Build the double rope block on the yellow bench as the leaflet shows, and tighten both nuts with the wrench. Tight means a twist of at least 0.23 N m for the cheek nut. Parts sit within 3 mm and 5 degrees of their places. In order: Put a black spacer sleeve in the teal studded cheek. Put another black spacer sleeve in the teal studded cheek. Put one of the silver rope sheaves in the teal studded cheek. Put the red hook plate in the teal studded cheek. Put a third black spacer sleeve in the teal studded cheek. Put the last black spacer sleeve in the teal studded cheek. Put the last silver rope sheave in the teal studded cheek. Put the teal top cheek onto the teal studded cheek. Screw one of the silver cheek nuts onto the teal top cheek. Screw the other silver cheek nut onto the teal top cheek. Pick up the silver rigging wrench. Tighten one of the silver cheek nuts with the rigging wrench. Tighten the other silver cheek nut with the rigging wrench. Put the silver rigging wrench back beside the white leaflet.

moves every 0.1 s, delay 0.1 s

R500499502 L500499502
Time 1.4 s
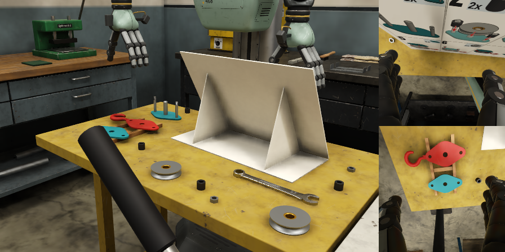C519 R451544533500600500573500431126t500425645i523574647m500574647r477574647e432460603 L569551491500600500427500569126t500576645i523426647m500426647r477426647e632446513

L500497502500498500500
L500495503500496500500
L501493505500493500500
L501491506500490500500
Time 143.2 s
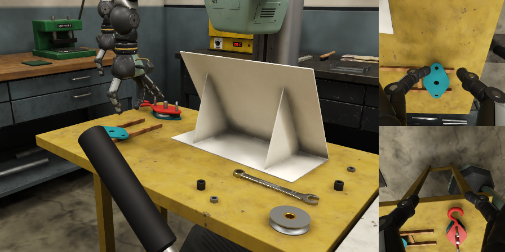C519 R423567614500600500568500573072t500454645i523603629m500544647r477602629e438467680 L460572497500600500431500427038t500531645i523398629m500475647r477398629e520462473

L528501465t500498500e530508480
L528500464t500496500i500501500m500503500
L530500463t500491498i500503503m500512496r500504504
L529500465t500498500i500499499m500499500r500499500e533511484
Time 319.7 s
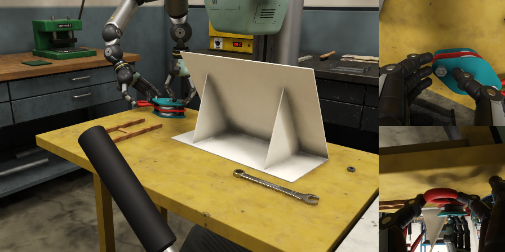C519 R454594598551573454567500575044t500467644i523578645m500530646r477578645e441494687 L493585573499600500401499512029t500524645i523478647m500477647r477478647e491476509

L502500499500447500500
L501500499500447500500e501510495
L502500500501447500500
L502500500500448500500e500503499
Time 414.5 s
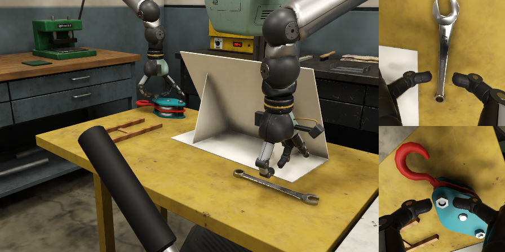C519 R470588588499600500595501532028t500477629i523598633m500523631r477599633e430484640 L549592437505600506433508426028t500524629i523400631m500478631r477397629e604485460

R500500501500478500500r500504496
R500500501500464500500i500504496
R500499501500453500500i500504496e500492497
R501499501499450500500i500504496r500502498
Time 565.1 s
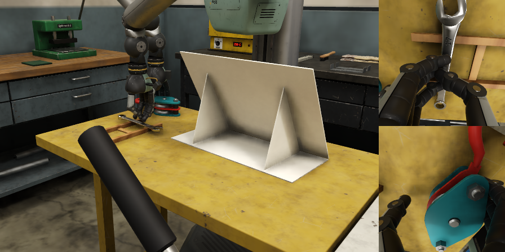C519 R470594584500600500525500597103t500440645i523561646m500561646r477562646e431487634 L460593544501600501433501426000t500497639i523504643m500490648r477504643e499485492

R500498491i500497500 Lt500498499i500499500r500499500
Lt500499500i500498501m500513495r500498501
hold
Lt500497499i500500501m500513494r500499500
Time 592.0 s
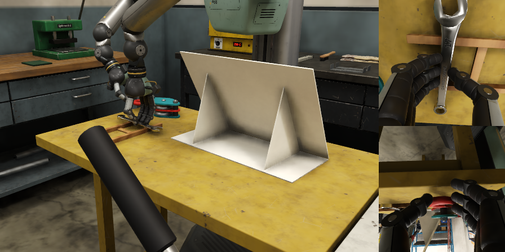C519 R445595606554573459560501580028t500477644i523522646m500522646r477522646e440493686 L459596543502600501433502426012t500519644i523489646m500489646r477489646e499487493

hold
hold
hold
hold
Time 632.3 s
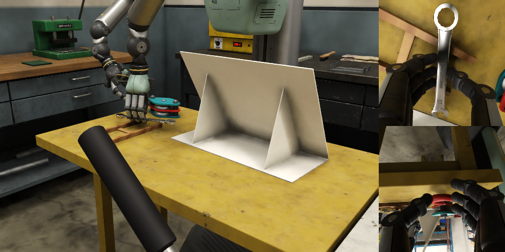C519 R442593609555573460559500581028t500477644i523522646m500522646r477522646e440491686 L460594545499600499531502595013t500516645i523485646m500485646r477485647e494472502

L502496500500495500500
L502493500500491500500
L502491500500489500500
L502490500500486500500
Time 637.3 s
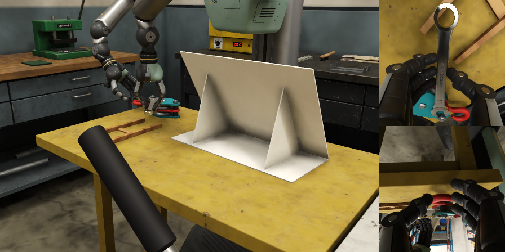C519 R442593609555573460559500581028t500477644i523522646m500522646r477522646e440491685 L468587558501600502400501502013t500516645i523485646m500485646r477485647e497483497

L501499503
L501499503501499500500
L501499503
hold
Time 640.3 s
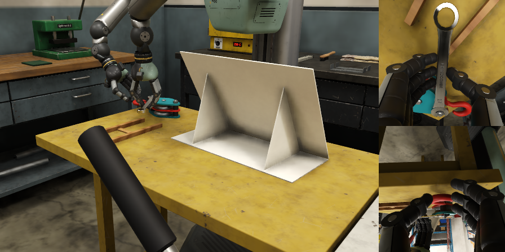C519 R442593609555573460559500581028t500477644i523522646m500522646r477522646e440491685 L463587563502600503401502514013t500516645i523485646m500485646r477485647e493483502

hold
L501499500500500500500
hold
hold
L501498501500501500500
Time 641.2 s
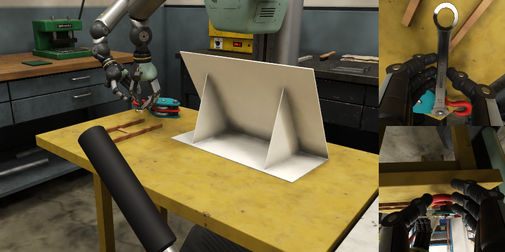C519 R442593608555573460559500581028t500477644i523522646m500522646r477522646e440491685 L462587563503600503402502518013t500516645i523485646m500485646r477485647e493483503

L497498500501504500500
L498499501500504501500
L498499501500504501500
L499499501500503500500
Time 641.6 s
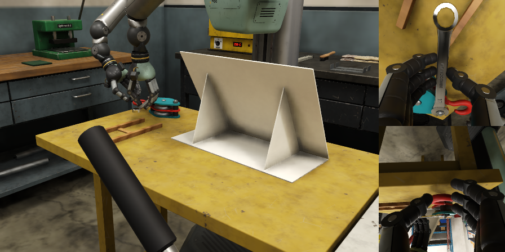C519 R442593609555573460559500581028t500477644i523522646m500522646r477522646e440491685 L461587563503600503403502524013t500516645i523485646m500485646r477485647e493483504

L500499501500502500500
L500498500
hold
hold
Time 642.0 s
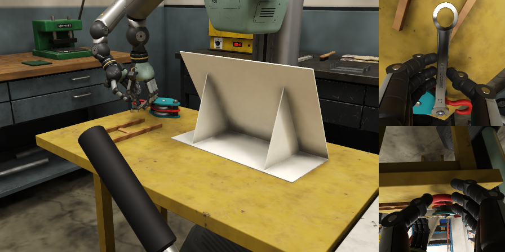C519 R442593609555573460559500581028t500477644i523522646m500522646r477522646e440491685 L460587563503600503404502527013t500516645i523485647m500485646r477485647e492482505

hold
L501499500500501500500
L499499501500502500500
L498499501500504500500
L497499501500505500500
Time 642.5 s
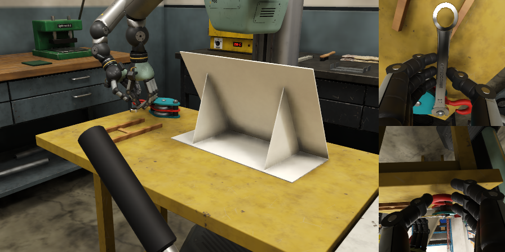C519 R442592609555573460559500581028t500477644i523522646m500522646r477522646e440491685 L459587563503600502404502528013t500515645i523485647m500485646r477485647e492482506

L496499501500505500500
L496499501500505500500
L496499501500505500500
L496499501501505501500
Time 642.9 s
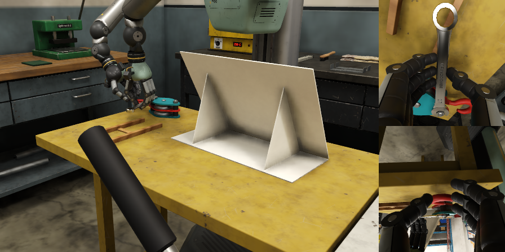C519 R442593609555573460559500581028t500477644i523522646m500522646r477522646e440491685 L457587564504600502407503536013t500515645i523485647m500485646r477485647e491482508

L497499501501504501500
L498498501500503500500
hold
hold
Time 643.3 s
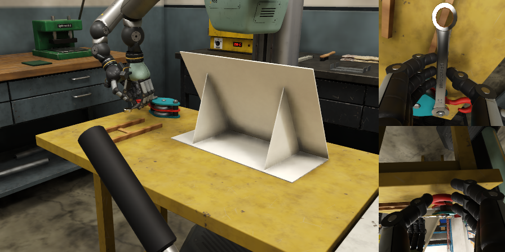C519 R442592608555574460559500581028t500477644i523522646m500522646r477522646e440491685 L456587564504600502409502541013t500515644i523485647m500485646r477485647e491481509

hold
hold
L500499500500501500500
L499499501500502500500
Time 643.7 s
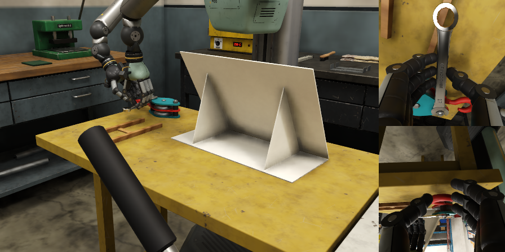C519 R442593609555573460559500581028t500477644i523522646m500522646r477522646e440491685 L456587564504600502409502542013t500515645i523485647m500485646r477485647e490481509

L498499501500503501500
L497499501500504501500
L497499501500504500500
L497499501500504500500
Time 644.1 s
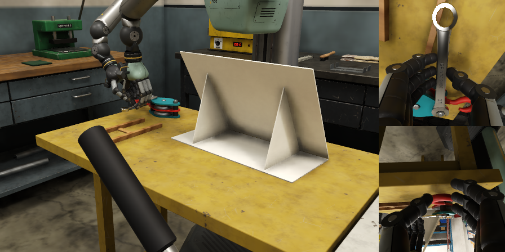C519 R442592609555574460559500581028t500477644i523522646m500522646r477522646e440491685 L454587565504600502411502546013t500515644i523485647m500485646r477485647e490481510

L496499501501504500500
L496499502501504500500
L497499501500504501500
hold
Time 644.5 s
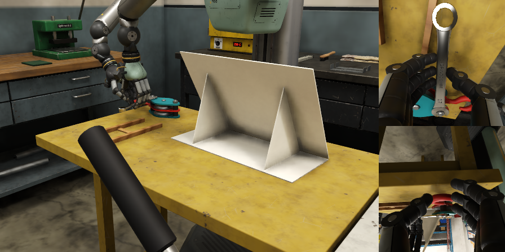C519 R442592609555573460559500581028t500477644i523522646m500522646r477522646e440491685 L453587566504600502414502552013t500515644i523485647m500485646r477485647e489481512

L500499500
Li500509497m500505499r500509497
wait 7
L499499500500501500500
L499499500500502500500t500490496
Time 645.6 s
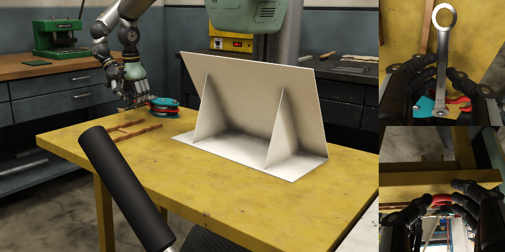C519 R442592609555573460559500581028t500477644i523522646m500522646r477522646e440491685 L453587566504600502415502553013t500515644i523484647m500484647r477485647e489480513

L499499500500502500500
L499499500500502500500
L499499500500502501500
L499499501500503501500
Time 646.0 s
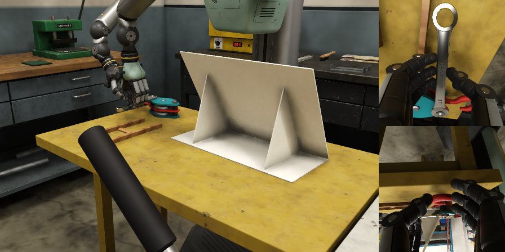C519 R442593609555573460559500581028t500477644i523522646m500522646r477522646e440491685 L452587566504600502417503555013t500515644i523485647m500485647r477485647e489480514

L499499500
L500499500500501500500
hold
hold
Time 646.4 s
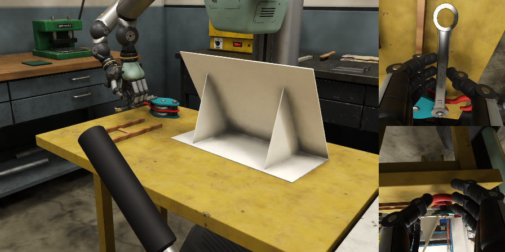C519 R442592609555573460559500581028t500477644i523522646m500522646r477522646e440491685 L451587567504600501418502558013t500515645i523485647m500485647r477486647e489480515

L500499500500501500500
L499499500500502500500
L499498500500502500500
L499498501500502500500
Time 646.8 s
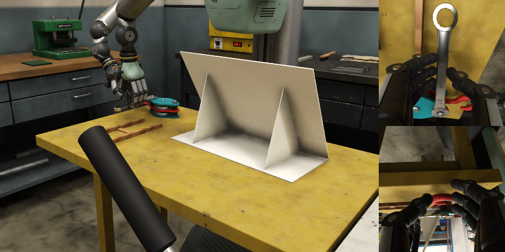C519 R442592609555573460559500581028t500477644i523522646m500522646r477522646e440491685 L450587567504600501420502560013t500515645i523485647m500485647r477486647e488480515

L499499501500503500500
L498499501500503501500
L499498501500503501500i500508497r500507497
L500499500t500490496
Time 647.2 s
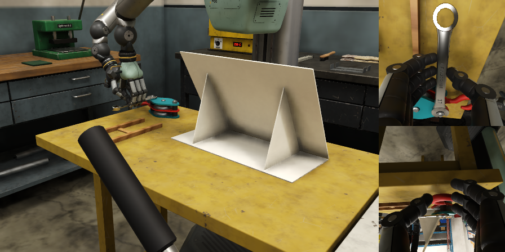C519 R442593609555573460559500581028t500477644i523522646m500522646r477522646e440491685 L450587568504600501422502563013t500515645i523485647m500485647r477486647e488480516

L500499500
hold
hold
L500499500500501500500
L499499501500502500500
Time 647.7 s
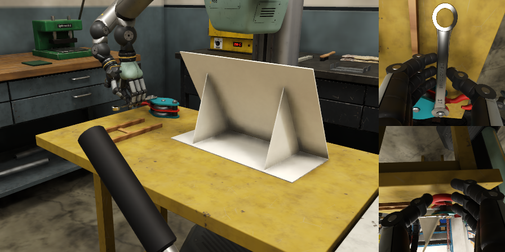C519 R442592609555573460559500581028t500477644i523522646m500522646r477522646e440491685 L449587568504600501423502564013t500515645i523485647m500485647r477485646e488479517

L498499502500504500500
L497498502501505500500
L497498502501505500500
L498498502500504501500
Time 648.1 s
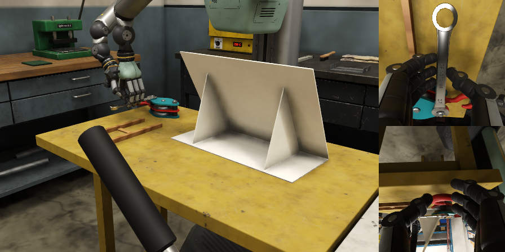C519 R442593609555573460559500581028t500477644i523522646m500522646r477522646e440491685 L448587569505600501427502568013t500515645i523485647m500485647r477485646e487479518

L497498503500504501500
L497499504500505501500
L497500503500505500500t500489496m500506498r500508497
L498499503500505500500
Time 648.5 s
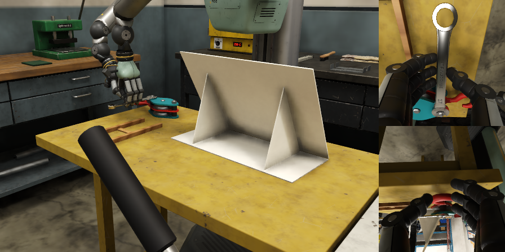C519 R442593609555573460559500581028t500477644i523522646m500522646r477522646e440491685 L447587570504600501432502573013t500515645i523485647m500485647r477485646e487479521

L498498503500504500500i500509496
L499498502500503500500
L500499501
hold
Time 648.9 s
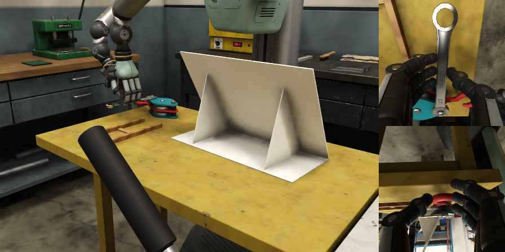C519 R442593609555573460559500581028t500477644i523522646m500522646r477522646e440491685 L445587571504600500436503576013t500516645i523485646m500485647r477486646e486478523

hold
hold
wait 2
L502499499501499501500
L503499498
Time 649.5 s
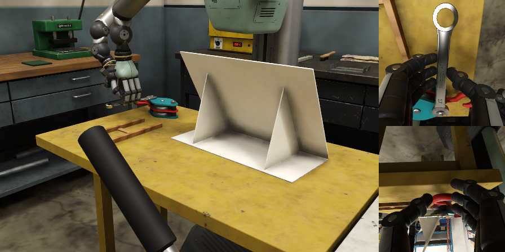C519 R442593609555573460559500581028t500477644i523522646m500522646r477522646e440491685 L445587571504600500436503576013t500516645i523485646m500485647r477486646e486478523

L504499498500498500500
L503499498500498500500
L503498499501498500500i500507498r500507498
L503498499
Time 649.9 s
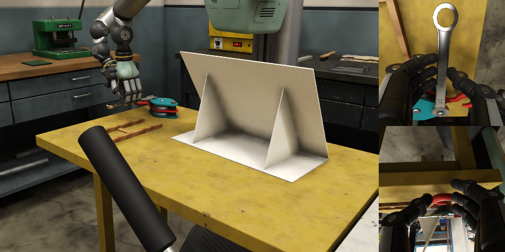C519 R442593609555573460559500581028t500477644i523522646m500522646r477522646e440491685 L446587571504600501434502575013t500516645i523485646m500485647r477486646e487479521

hold
L501498500
L501498501500501500500
L500498501500502500500t500490496m500504498
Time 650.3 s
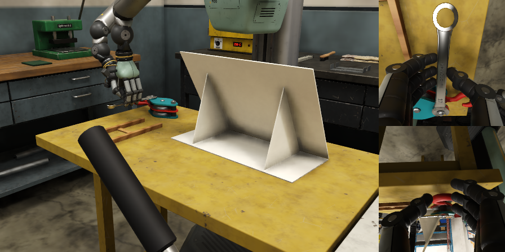C519 R442593609555573460559500581028t500477644i523522646m500522646r477522646e440491685 L446587570504600502433501574013t500516645i523485646m500485647r477486647e487479521

L500499501500503500500
L500499500
L501499500500501500500
L501499500500501500500
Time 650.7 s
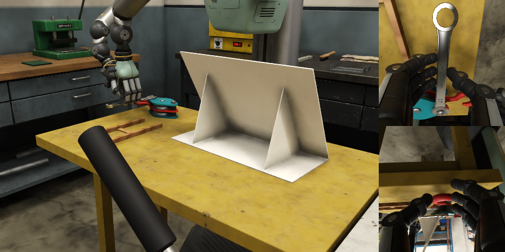C519 R442593609555573460559500581028t500477644i523522646m500522646r477522646e440491685 L446587571504600502435501576013t500516645i523485646m500485646r477486647e487478522

hold
hold
hold
L501498500501501500500
hold
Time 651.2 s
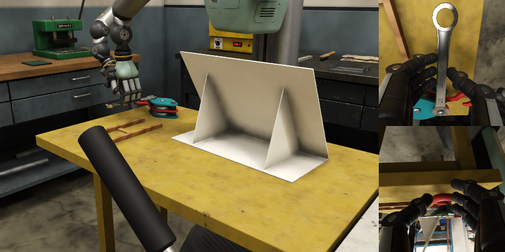C519 R442593609555573460559500581028t500477644i523522646m500522646r477522646e440491685 L445587571504600502436501577013t500516645i523485646m500485646r477486647e487478522

L501499500501500500500
hold
hold
hold
L501498500500501500500
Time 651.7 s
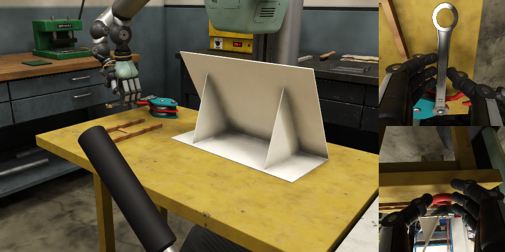C519 R442593609555573460559500581028t500477644i523522646m500522646r477522646e440491685 L445587571504600503436501577013t500516645i523485646m500485646r477486647e487479522

hold
L501499500
hold
hold
hold
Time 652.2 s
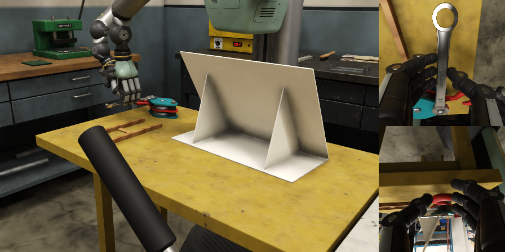C519 R442593609555573460559500581028t500477644i523522646m500522646r477522646e440491685 L445587571505600503437501577013t500516645i523485646m500485646r477486647e487478522

L501498500500501500500
hold
hold
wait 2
L501499500500501500500
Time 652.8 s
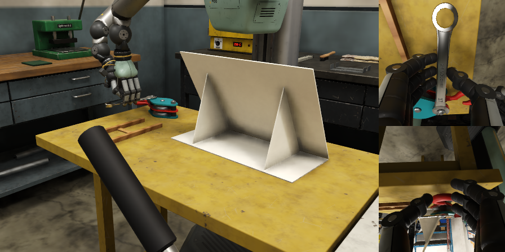C519 R442593609555573460559500581028t500477644i523522646m500522646r477522646e440491685 L445587571505600503437501578013t500516645i523485646m500485646r477486647e486478522

hold
hold
L500499500
L500499500500501500500
hold
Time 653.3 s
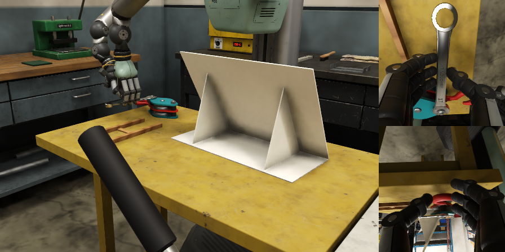C519 R442592609555573460559500581028t500477644i523522646m500522646r477522646e440491685 L445587572505600502438501578013t500516645i523485646m500485646r477486647e486478523

hold
L500498500
L500498500501501500500
hold
hold
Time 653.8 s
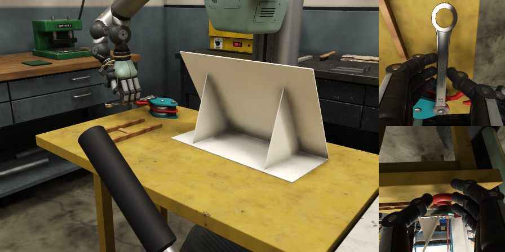C519 R442593609555573460559500581028t500477644i523522646m500522646r477522646e440491685 L445587572505600503439501579013t500516645i523485646m500485646r477486647e486478523

hold
L500499500
L500499500500501501500
hold
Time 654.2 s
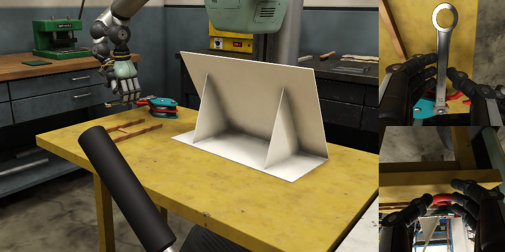C519 R442593609555573460559500581028t500477644i523522646m500522646r477522646e440491685 L444587572505600503439501579013t500516645i523485646m500485646r477486647e486478523

hold
hold
L500499500500501500500
hold
hold
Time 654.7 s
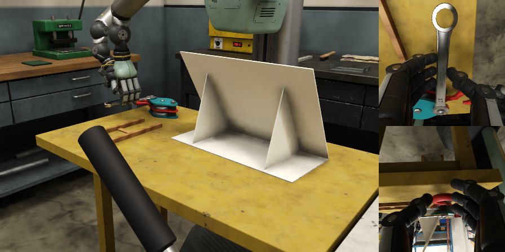C519 R442592609555573460559500581028t500477644i523522646m500522646r477522646e440491685 L444587572505600503440501580013t500516645i523485646m500485646r477486647e486478523

hold
L500499501500501500500
L499499502500503500500
L499498502499504501500
L498498503499504501500
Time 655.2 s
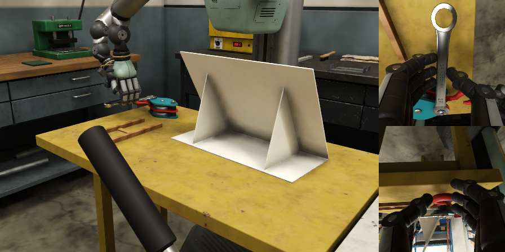C519 R442592609555574460559500581028t500477644i523522646m500522646r477522646e440491685 L444587572505600502442501582013t500516645i523485647m500485646r477486647e486478525

L498499503500504501500
L499499503500504501500
L499498503500503501500
L499498503500503500500
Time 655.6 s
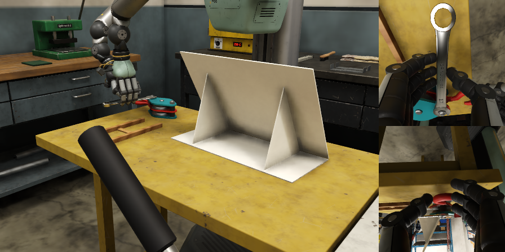C519 R442593609555573460559500581028t500477644i523522646m500522646r477522646e440491685 L443587574504600501447501585013t500516645i523484647m500485646r477486647e486478527

L499498503500504500500
L499499503499504501500
L499499503499504501500
L499499504500504501500
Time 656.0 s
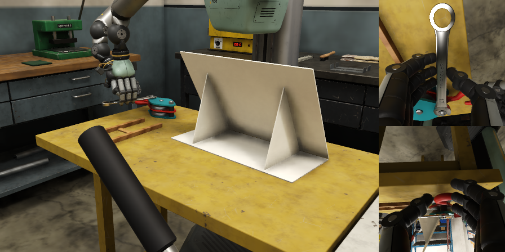C519 R442592609555573460559500581028t500477644i523522646m500522646r477522646e440491685 L442587575504600500451502587013t500516645i523484647m500485646r477486647e485478529

L498499504500504501500
L499499503500504501500e499505504
Re499502499 L499499503500503501500
L500499502500503501500
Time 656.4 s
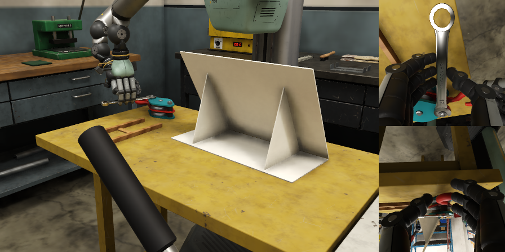C519 R442592609555573460559500581028t500477644i523522646m500522646r477522646e440490685 L442587576503600499456502590013t500516645i523484647m500485646r477486646e485478530

L500499501
Lt500489495i500510496m500504499
L501499500
hold
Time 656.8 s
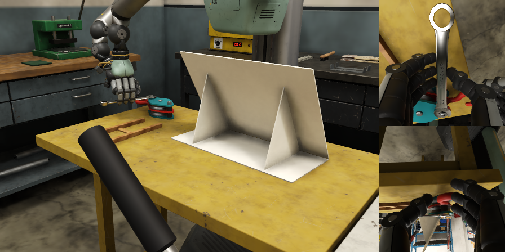C519 R442592609555574460559500581028t500477644i523522646m500522646r477522646e440491686 L441587577503600499458502591013t500516645i523484647m500485646r477486646e485479531

Lm500505499
hold
L501499500500499500500
L502499499500498500500
L503499498500496500500
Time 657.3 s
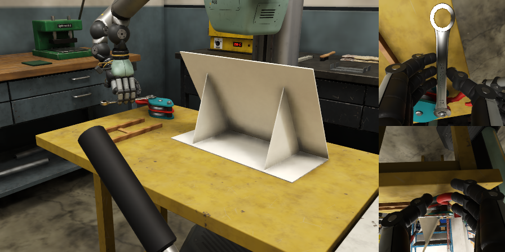C519 R442592609555573460559500581028t500477644i523522646m500522646r477522646e440491686 L441587577503600499457502590013t500516644i523484647m500485647r477486646e485479531

L504499497500495499500
L504500496501495499500
L503500495501496500500
L501499495500497500500
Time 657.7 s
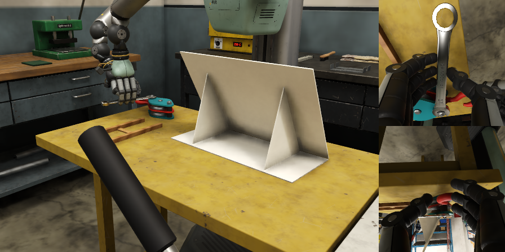C519 R442593609555573460559500581028t500477644i523522646m500522646r477522646e440491686 L442587576504600500451502587013t500516645i523485646m500485647r477486646e485480529

L499499495
L498499495
L498498495
L498498495
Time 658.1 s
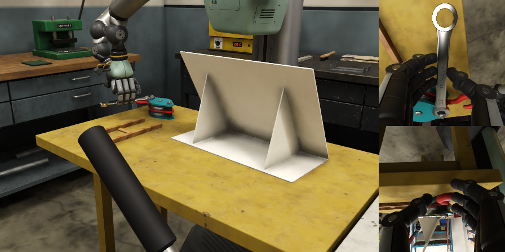C519 R442593609555573460559500581028t500477644i523522646m500522646r477522646e440491686 L441587573504600500449502586013t500516645i523485646m500485647r477486646e485480528

L498498495
L498498496
L498498496
hold
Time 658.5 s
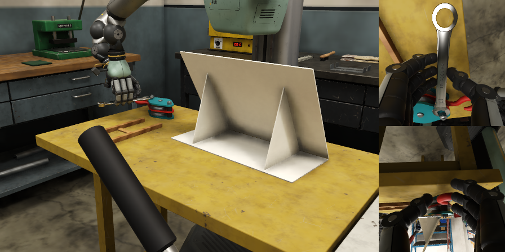C519 R442593609555573460559500581028t500477644i523522646m500522646r477522646e440491686 L439587572504600500449502586013t500516645i523485646m500485647r477486647e485480528

hold
hold
L501496496500498500500
L500493492500496499500
